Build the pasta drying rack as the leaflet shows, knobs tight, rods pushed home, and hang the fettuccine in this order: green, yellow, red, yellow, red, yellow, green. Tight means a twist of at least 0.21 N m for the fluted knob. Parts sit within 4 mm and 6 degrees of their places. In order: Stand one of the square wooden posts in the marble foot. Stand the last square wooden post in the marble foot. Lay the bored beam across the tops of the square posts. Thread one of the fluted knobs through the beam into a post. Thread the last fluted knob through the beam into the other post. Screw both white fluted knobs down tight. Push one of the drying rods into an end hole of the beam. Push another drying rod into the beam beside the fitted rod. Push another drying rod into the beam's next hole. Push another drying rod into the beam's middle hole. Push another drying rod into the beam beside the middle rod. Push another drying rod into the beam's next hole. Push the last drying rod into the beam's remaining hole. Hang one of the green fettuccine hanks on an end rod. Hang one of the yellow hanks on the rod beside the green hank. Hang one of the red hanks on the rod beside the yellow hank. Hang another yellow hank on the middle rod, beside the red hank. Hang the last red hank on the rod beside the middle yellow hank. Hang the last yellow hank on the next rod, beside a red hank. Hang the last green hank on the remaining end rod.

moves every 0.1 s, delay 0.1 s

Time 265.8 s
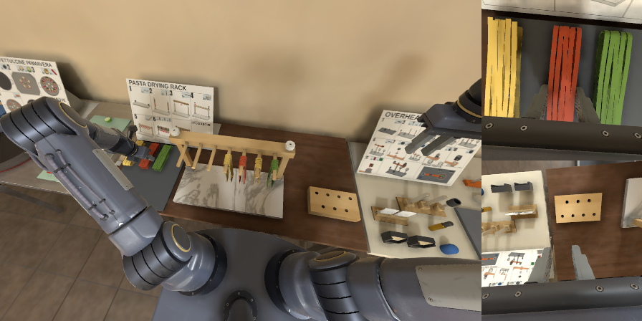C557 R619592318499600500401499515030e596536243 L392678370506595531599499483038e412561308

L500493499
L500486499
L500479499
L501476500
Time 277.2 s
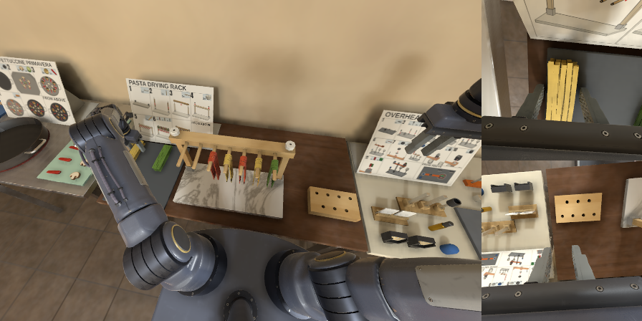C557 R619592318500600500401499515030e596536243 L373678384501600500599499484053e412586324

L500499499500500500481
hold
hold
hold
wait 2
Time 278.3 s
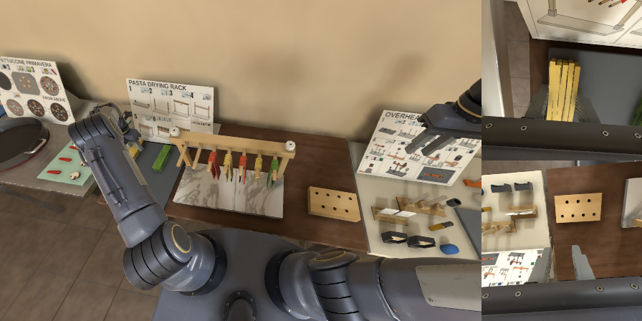C557 R619592318500600500401499515030e596536243 L373676384501600500599499484038e412584324

L501479499
L500485499
L500492499
hold
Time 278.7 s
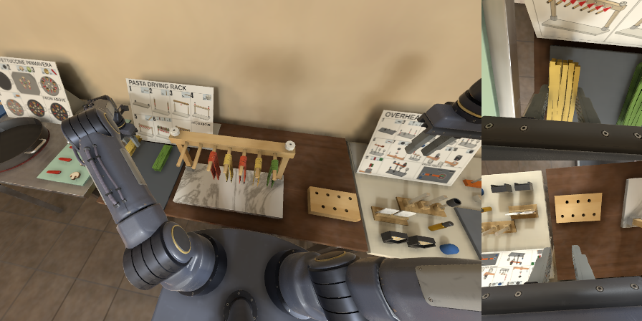C557 R619592318500600500401500515030e596536243 L373668384501600500599499484038e413580323

hold
hold
L502491495
L505482489
L511474477e503464480
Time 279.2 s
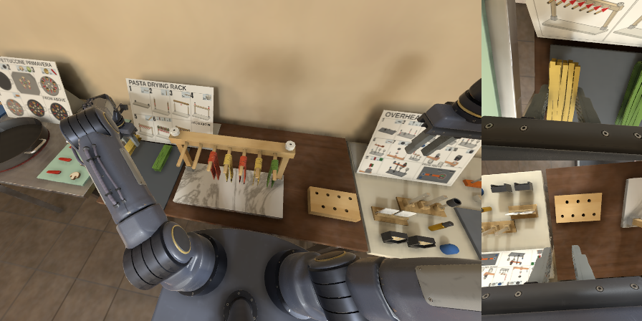C557 R619592318500600500401499515030e596536243 L374667383501600500599499484038e414578322

L517470465
L521471457
L523475453500501499500
L523479453500508497500
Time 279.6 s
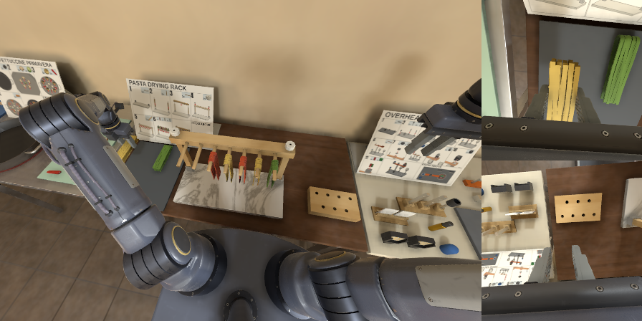C557 R619592318500600500401500515030e596536243 L380655370500600501599500484038e417559310

L524480453499517494500
L522483457499524491500
L521486461501528490500
L519488465502530489500
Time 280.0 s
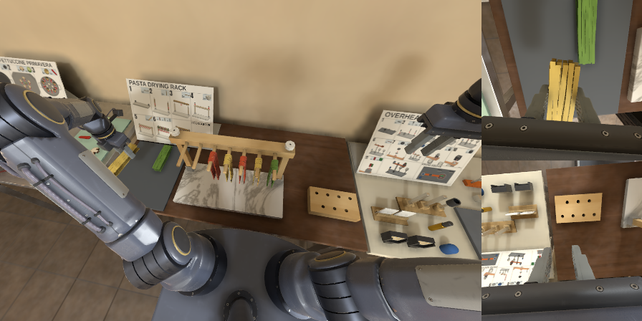C557 R619592318499600500401499515030e596536244 L390646351508600500592493463038e419546294

L518488468503531488500
L517489472504531488500
L517490473506531489500
L516491474507530489500
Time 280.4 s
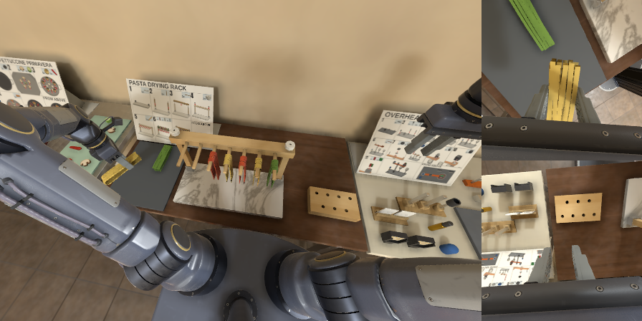C557 R619592318499600500401499515030e596536244 L398642337524597498564483425038e420541283

L516492475508529488500
L517493476509530487500
L517493477510529488500
L517494476512528488500
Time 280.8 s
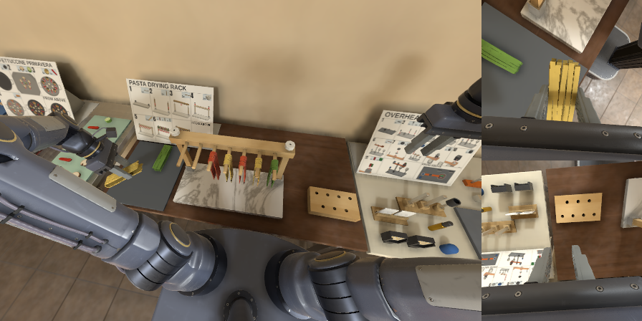C557 R619592318499600500401499515030e596536244 L406638326539592496522486404038e420539277

L516494477513527488500
L516495478514527488500
L517495478515527488500
L517496479516527488500
